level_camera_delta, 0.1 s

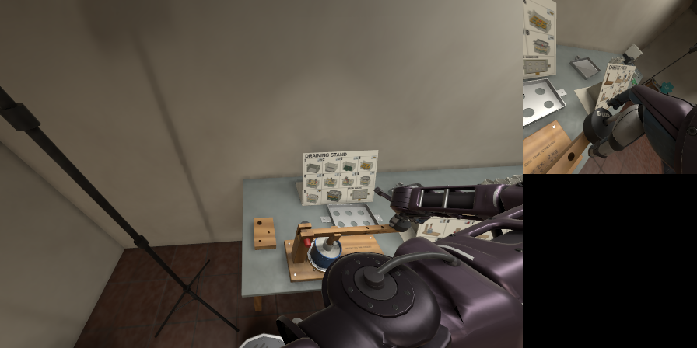R 488 525 343, 12 99 3, 93 -12 35, 72, tips 13 -4 104, 20 80 107, 5 82 105, -8 34 53, -18 33 48. Base. Head -38 42. Camera 810, 0 67 74, 100 0 0

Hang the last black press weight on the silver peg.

R500477500500500500501t500500500i500504498m500500500r500500502l500500500 B500500500 E500500
